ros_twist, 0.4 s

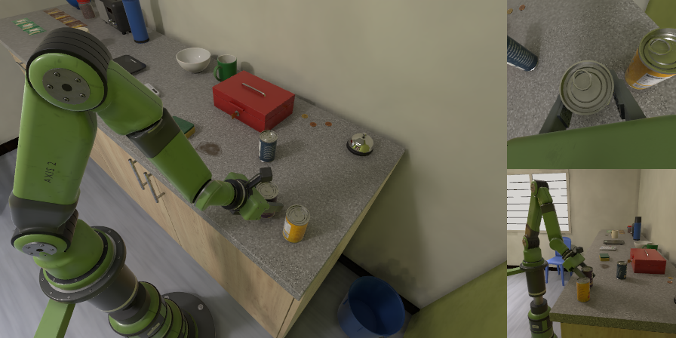R 430 129 48, 64 38 -67, 51 -86 0, 53. Camera 344 -263 603, 6 67 -74, 100 -7 2

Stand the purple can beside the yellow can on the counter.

twist: {linear: {x: 0.001, y: -0.002, z: -0.016}, angular: {x: 0.00, y: 0.00, z: -0.02}}
gripper: {position: 0.038}
